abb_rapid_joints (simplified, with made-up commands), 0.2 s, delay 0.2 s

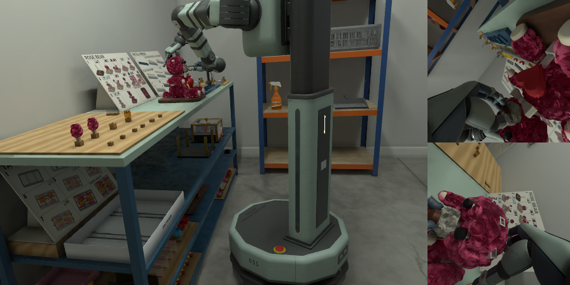R joints 105 -2 34 37 0 -47 -80, 686 0 965, 24 -4 -97, 18 98 1, 60, tips 12 -10 103, 13 89 104, 6 37 63, -8 34 55. L joints 98 -2 41 99 -16 89 -147, 574 -24 943, 88 48 1, -48 88 -1, 15, tips 13 -23 105, 21 -51 105, 5 -51 105, -8 -34 52. Torso joints 712. Base. Camera -654 1120 1026, 66 -69 -28, -73 -68 -7
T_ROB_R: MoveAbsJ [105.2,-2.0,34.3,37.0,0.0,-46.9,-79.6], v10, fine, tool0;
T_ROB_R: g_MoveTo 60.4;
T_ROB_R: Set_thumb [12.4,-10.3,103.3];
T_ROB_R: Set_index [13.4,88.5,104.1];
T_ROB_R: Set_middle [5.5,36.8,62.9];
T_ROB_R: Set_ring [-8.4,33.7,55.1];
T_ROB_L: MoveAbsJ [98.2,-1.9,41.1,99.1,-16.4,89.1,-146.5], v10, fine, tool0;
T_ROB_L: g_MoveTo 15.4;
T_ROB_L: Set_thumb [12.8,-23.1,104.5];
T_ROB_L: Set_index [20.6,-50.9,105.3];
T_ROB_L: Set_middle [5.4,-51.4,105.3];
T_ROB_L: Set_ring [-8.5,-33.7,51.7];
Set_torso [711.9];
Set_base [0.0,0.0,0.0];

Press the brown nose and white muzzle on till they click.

T_ROB_R: g_MoveTo 60.2;
T_ROB_R: Set_thumb [12.3,-10.5,103.4];
T_ROB_R: Set_index [13.3,89.2,104.1];
T_ROB_R: Set_middle [5.5,36.9,62.9];
T_ROB_R: Set_ring [-8.5,33.8,54.5];
T_ROB_L: MoveAbsJ [97.9,-2.1,41.4,99.0,-16.2,89.4,-146.7], v10, fine, tool0;
T_ROB_L: g_MoveTo 0.6;
T_ROB_L: Set_thumb [13.2,-27.8,103.6];
T_ROB_L: Set_index [19.7,-48.7,104.7];
T_ROB_L: Set_middle [5.3,-49.4,104.6];
T_ROB_L: Set_ring [-8.5,-33.7,52.2];
